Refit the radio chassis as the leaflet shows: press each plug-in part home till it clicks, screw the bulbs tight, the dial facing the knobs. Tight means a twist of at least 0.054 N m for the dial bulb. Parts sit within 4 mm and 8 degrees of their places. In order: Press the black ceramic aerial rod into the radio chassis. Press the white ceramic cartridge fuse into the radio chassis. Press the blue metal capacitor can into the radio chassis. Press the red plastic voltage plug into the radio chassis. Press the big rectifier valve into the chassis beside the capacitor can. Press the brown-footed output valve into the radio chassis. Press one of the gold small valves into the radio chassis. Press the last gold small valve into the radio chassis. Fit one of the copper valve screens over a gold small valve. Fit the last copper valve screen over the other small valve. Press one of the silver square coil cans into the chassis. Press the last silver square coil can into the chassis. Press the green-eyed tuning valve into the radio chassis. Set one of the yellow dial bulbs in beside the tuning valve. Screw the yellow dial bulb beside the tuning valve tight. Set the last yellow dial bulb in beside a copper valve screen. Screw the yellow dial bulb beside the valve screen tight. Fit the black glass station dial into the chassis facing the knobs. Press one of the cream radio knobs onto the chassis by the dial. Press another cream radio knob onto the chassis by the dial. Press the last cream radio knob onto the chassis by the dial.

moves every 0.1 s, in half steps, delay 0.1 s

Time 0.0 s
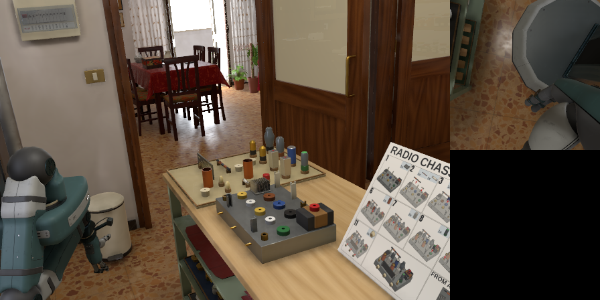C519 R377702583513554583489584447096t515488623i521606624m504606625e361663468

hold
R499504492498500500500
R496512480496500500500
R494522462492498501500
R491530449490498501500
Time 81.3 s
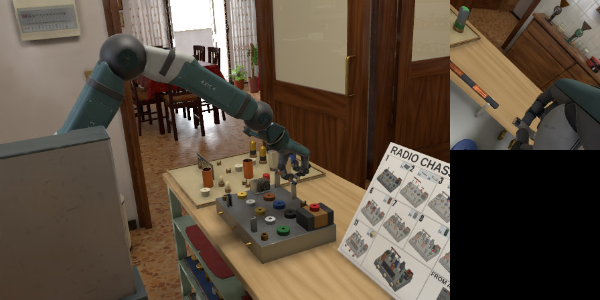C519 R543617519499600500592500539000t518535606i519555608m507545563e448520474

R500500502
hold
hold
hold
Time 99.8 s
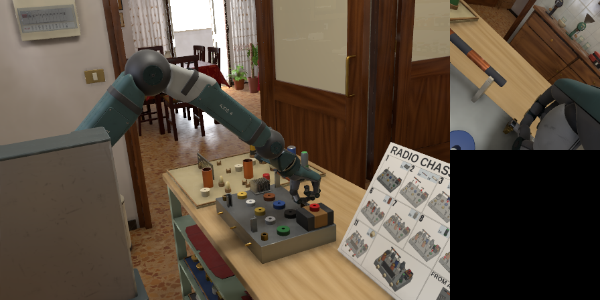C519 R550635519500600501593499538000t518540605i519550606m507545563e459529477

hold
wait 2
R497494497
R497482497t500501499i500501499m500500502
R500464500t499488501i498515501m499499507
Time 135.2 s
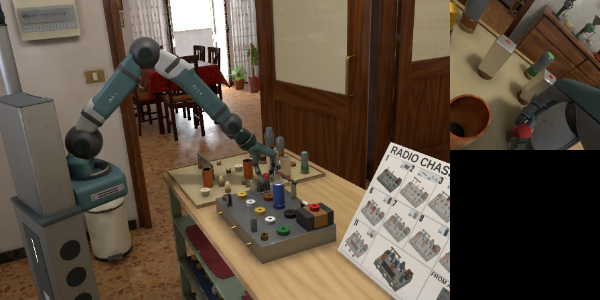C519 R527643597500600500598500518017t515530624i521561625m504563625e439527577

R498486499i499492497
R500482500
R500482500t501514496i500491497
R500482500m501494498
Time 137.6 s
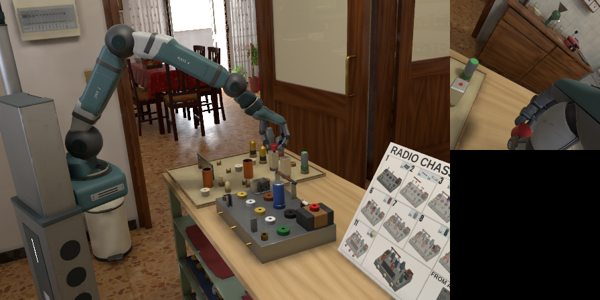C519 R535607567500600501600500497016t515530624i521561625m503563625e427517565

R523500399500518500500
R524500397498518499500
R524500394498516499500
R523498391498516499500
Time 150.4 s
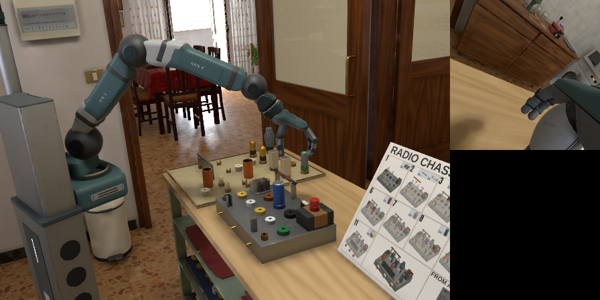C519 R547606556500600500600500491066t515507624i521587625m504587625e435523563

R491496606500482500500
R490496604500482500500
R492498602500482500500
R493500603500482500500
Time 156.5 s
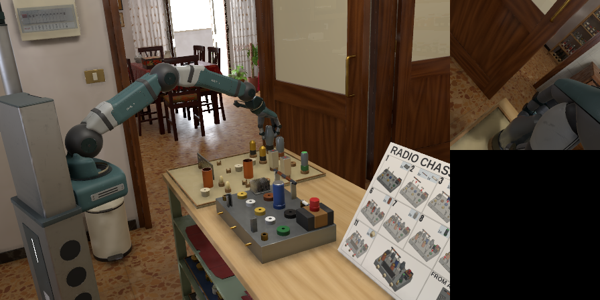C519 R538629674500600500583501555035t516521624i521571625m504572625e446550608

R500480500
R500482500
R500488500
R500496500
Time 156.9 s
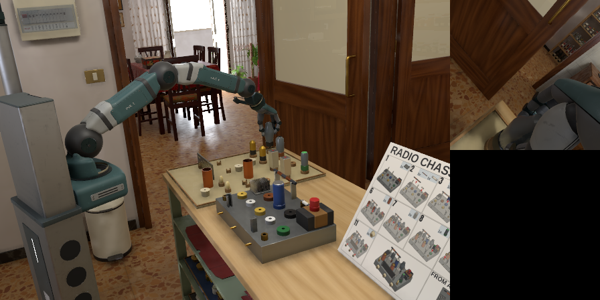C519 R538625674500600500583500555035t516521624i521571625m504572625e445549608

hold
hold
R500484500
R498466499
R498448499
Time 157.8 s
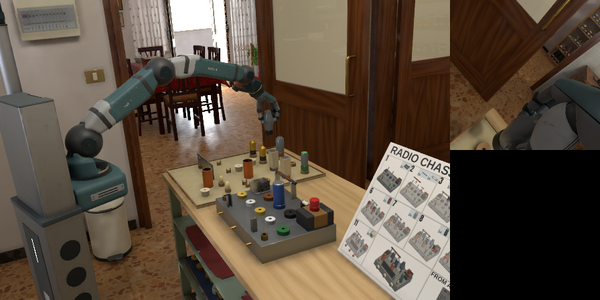C519 R538607673500600500583500555035t515521624i521571625m504572625e443543606

R497442432500510500500
R498468410500512500500
R498488398500514500500
R500500397500514500500
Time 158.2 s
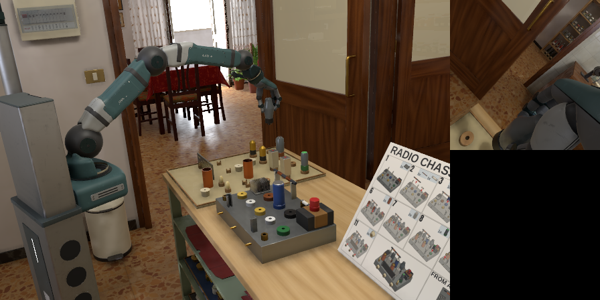C519 R538597658500600500587500549035t514521624i521571625m504572626e437531596

R497500397499514502500
R498500396499514502500
R500500392500516500500
R502498394500516500500
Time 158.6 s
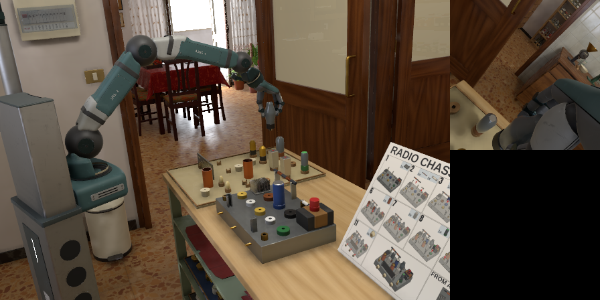C519 R537597636500600500592500539035t514521624i521571625m504572626e432523586

R502498394499516502500t502522494
R502498394499516502500
R503500392499518502500
R502500394500518500500
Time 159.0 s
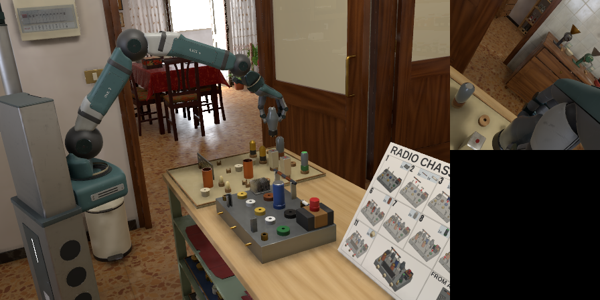C519 R537597614500600500596500527035t514521624i521571625m504572626e428519578

R501502395498516499500
R499500394498518499500
R497498393499518502500
R499498391499520502500
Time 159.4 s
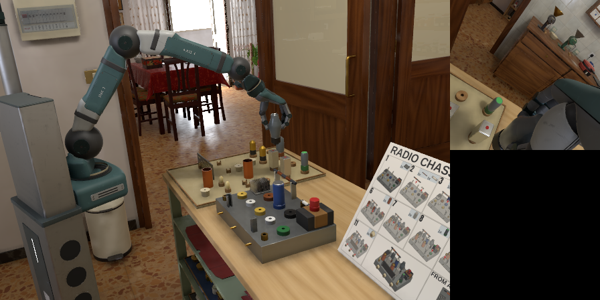C519 R537597592501600500599499513035t514521624i521571625m504572626e425516572

R500500390500520500500
R500500392500518500500t503522495
R502498396500518500500
R504498395500518500500
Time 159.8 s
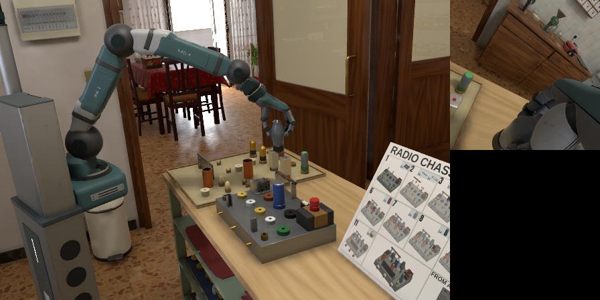C519 R537597569500600500600500499035t515521624i521571625m504572625e425516566

R503500392500518500500
R497500393500518500500
R495498396500518500500
R497498397500518500500
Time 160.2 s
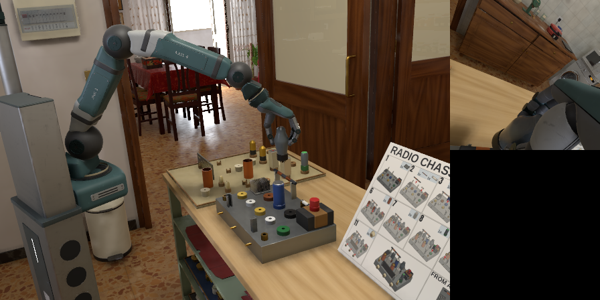C519 R537597547500600500599500485035t515521624i521570625m504571625e425516560

R499498394500518500500
R497502393500518500500
R495508396498516499500
R495532406498514499500
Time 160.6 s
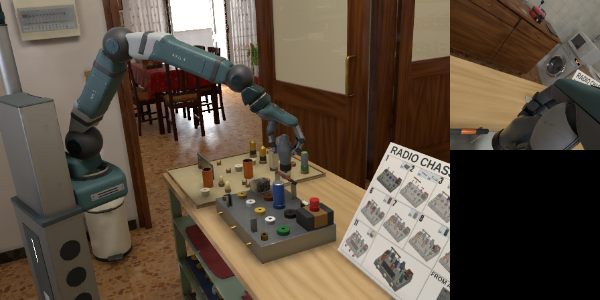C519 R537597525500600501596500471035t515521624i521570625m504571625e428519553

R495554421500512500500
R497566449500508500500
R499564477
R499554492
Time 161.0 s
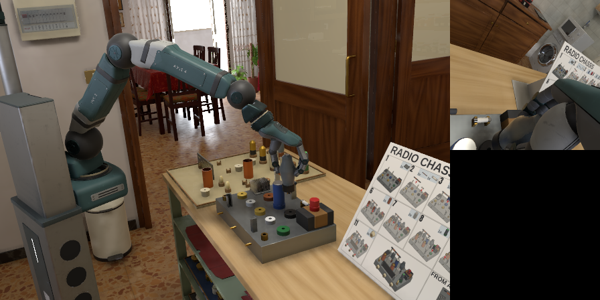C519 R537609512500600500593500464035t515521624i521570625m504571625e432523548

R498540496
R500520497500500500500
hold
R500500500
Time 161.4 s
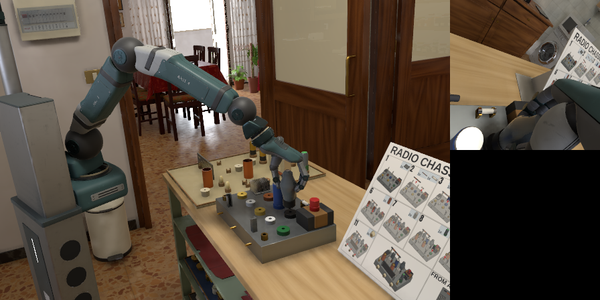C519 R536616511500600500593500464035t515521624i521570625m504571625e434525547

hold
R499500502
R500502503498498499500
R502502504496496499500
R504504505496494499500
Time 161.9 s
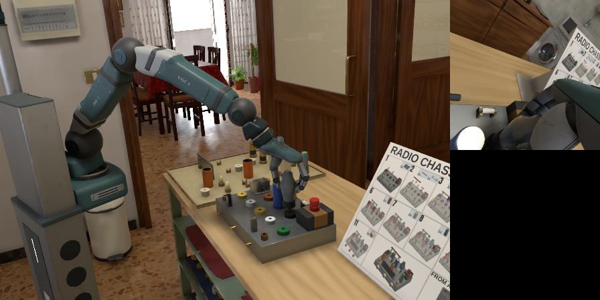C519 R537616511500600499594499465035t515521624i521570625m504571625e434525547

R504504505
R502504501
R500502500
R500502500
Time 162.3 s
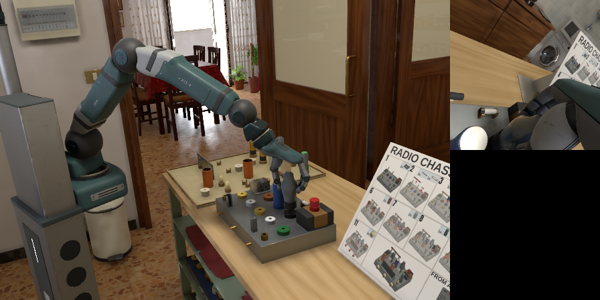C519 R537617512500600498594499467035t515521624i521570625m504571625e435525547

R500504500
R501504498
R501504498
R500504500
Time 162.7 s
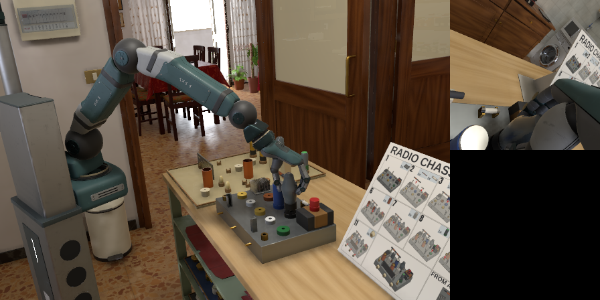C519 R537618512500600498594499467035t515521624i521570625m504571625e435526547

R499504502
R499506502t501523494m500491497
R502506501
R502506501
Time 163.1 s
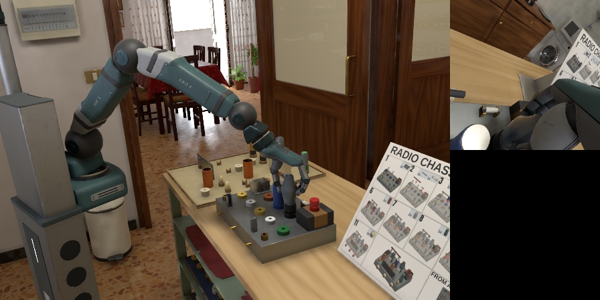C519 R537619512501600498594499467035t515521624i521570625m504571625e435526547

R500506500
R500508500
R500508500
R500500500
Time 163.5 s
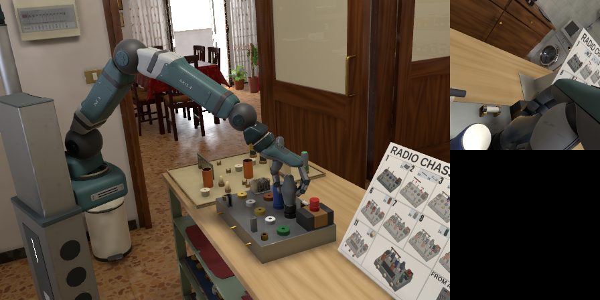C519 R537619512501600498594499467035t515521624i521570625m504571625e436526547

hold
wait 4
Rt501524493
Rt501527492i500483496m501490497
R500502503t501528492
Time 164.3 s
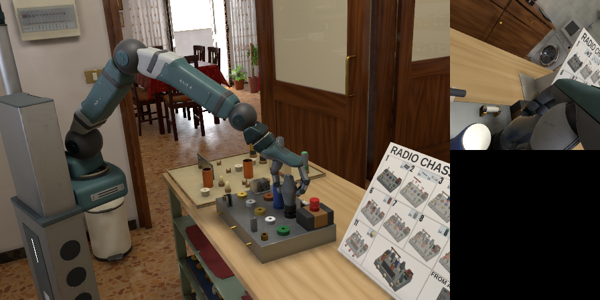C519 R537619512500600498594499467034t515521624i521570625m504571625e435526547

R499504502
R500506500t502528492i499483495
hold
R500508500
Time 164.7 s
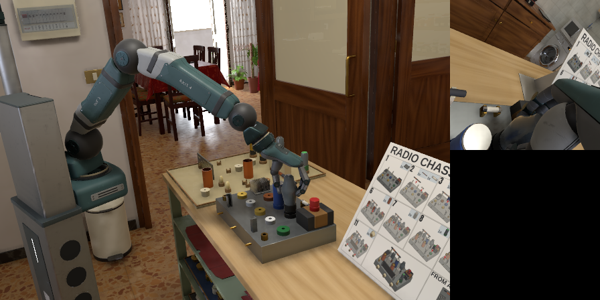C519 R537619512501600498594498467034t514521624i522570625m504571625e435526547

R500510500
R500510500
R502512501
hold
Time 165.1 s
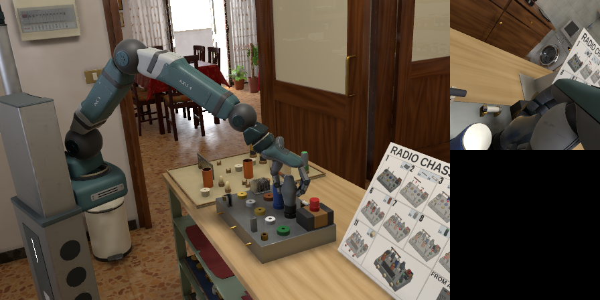C519 R537620512501600498594498467034t514521624i522570625m504571625e436526547

R500512500
R500514500
hold
R499516502t504528492
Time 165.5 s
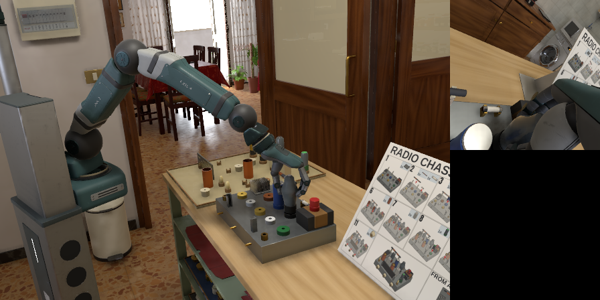C519 R537620512501600498594498467034t514521624i522569625m504571625e436526547

hold
R500512500
R500514500
hold
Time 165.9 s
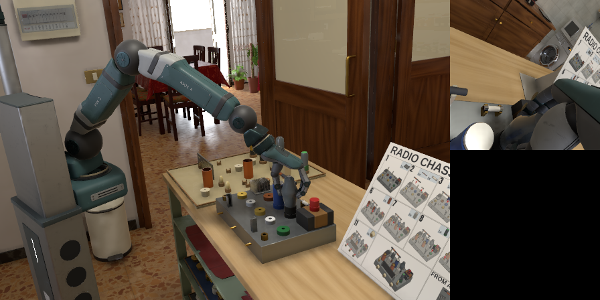C519 R537621512501600497594498467034t515521624i522569625m504571625e436527546

R499514502
hold
R499514502
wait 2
R499510502
R499504502t504528492
R499502502
hold
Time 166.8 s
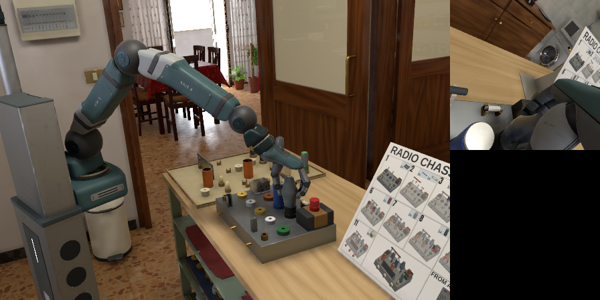C519 R537621512501600498594498467034t515521624i522569625m504571625e436526547

hold
Rt503519495i499489497m500493498
Rt501504500i500497500m500498500
Rt500498500i500501500m500501500
Rt500496500i500503500m500503500
R500504500t500494500i500507500m500506500
Rt501488500i500515500m500514500
Rt501491500i500511500m500510500
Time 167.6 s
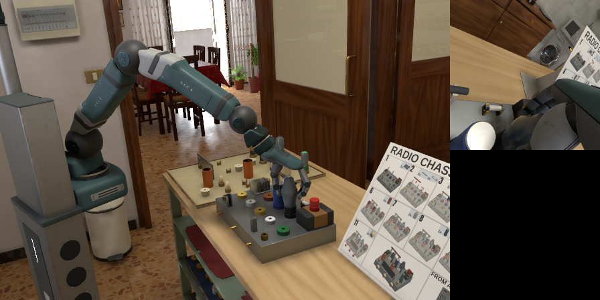C519 R537622512500600498594499467045t514516624i522576625m504576626e436527547

Rt500495500
hold
hold
Rt500501500
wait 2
R500486500
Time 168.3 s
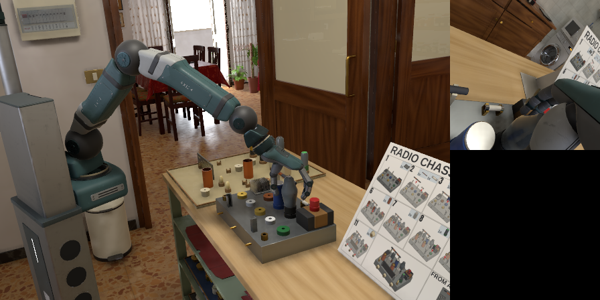C519 R537621512501600498594499467060t515509624i522585625m504585626e436527547

R500470500
R499452502
R500438503502502501500
R502424514503502502500
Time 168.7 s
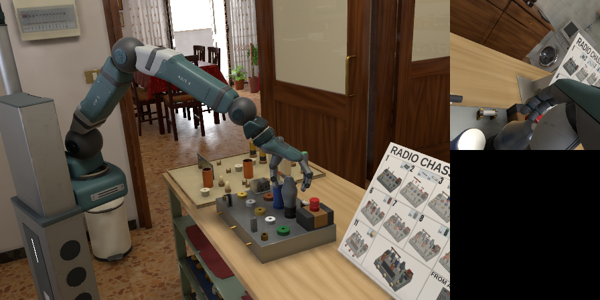C519 R537612512500600498594499467060t515509624i522585625m504585626e433524548

R504420530503498502500
R504448560502492501500
R505482587500486500500
R507498598500484500500
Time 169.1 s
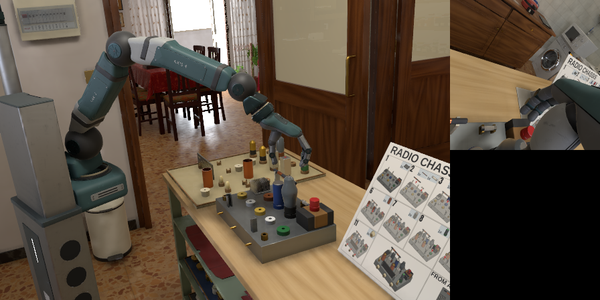C519 R538601524500600500596500472060t515509624i522585625m504585626e429520553

R508498599500482500500
R509500602500482500500
R508500603500482500500
R508498603500482500500
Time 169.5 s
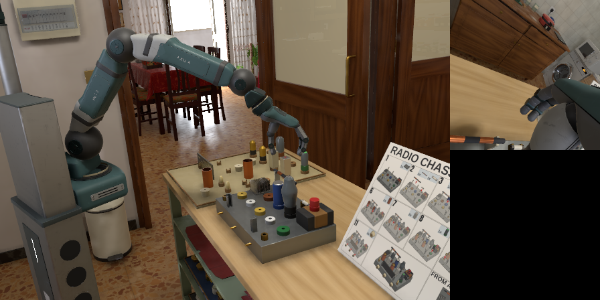C519 R540601545500600499599500485060t515509624i522585625m504585626e428518559

R509498602502482501500
R506500605502482501500
R505500607500482500500
R505498604501482498500
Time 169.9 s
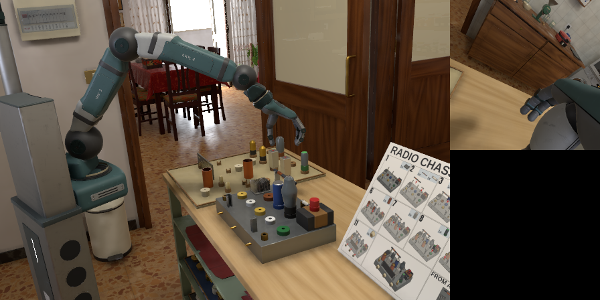C519 R541600567500600499600500499060t515509624i522585625m504585626e429518566

R506498602501484498500
R508500603502484501500
R506502605500482500500
R505502607500482500500
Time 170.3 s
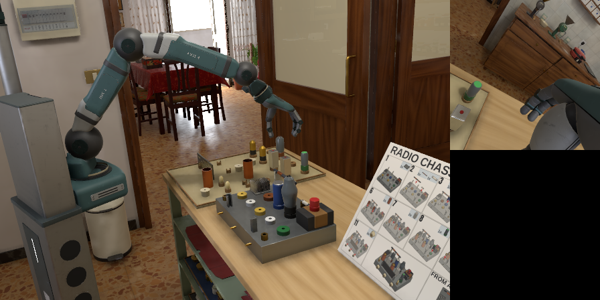C519 R543600588500600499599500512060t515509624i522585625m504585626e431520572

R505502607500482500500
R508500606500484500500
R509502605501484498500
R509502602501484498500
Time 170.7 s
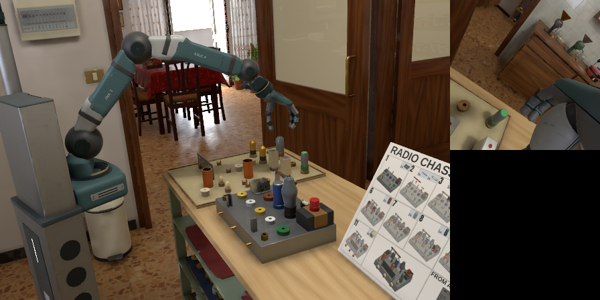C519 R544601610500600499597500525060t515509624i522585625m504585626e435524579

R504502601500484500500
R503498603500484500500
R500496603501486498500
R502500602501486498500
